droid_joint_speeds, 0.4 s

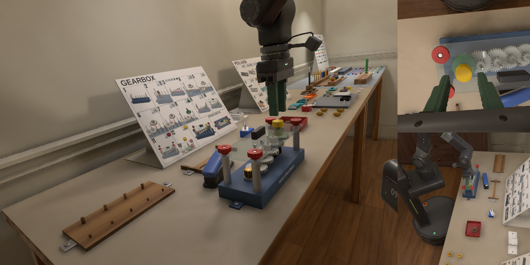R joints 38 28 105 0 47 -6, 324 -289 148, 0 1 -100, 54 84 1, 39. Torso joints 471. Base. Camera 437 336 287, 14 -95 -28, -99 -11 -12

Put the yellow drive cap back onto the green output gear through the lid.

[-0.13, -0.47, 0.02, -0.01, 0.44, 0.14, 0.27, 0.000, 0.000, 0.000, 0.000]
